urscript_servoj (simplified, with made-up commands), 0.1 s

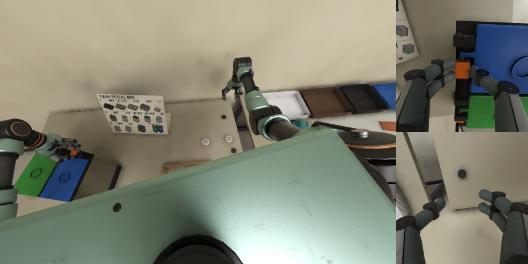R joints 35 15 56 12 -92 -83, 590 -371 245, 1 0 -100, 26 97 0, 51, tips 0 -35 145, 12 34 146, -12 33 146. L joints 5 51 93 51 -97 -23, 437 501 317, 0 0 -100, -91 42 0, 17, tips 0 17 146, 12 -17 146, -12 -16 146. Torso joints 943. Base. Camera 112 -15 922, 40 -12 -91, -27 -96 0
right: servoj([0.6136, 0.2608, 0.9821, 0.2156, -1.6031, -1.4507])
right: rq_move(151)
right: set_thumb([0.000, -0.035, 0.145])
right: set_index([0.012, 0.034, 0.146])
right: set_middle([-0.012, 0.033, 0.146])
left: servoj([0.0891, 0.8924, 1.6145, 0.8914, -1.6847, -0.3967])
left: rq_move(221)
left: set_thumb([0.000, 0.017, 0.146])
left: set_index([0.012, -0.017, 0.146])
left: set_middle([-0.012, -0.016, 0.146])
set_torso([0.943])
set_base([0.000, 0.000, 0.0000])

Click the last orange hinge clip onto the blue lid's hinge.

right: rq_move(150)
right: set_middle([-0.012, 0.034, 0.146])
left: servoj([0.0890, 0.8870, 1.6113, 0.8858, -1.6826, -0.3995])
left: rq_move(251)
left: set_thumb([0.000, 0.002, 0.139])
left: set_index([0.012, -0.004, 0.141])
left: set_middle([-0.012, -0.003, 0.141])
set_base([0.000, 0.000, 0.0004])
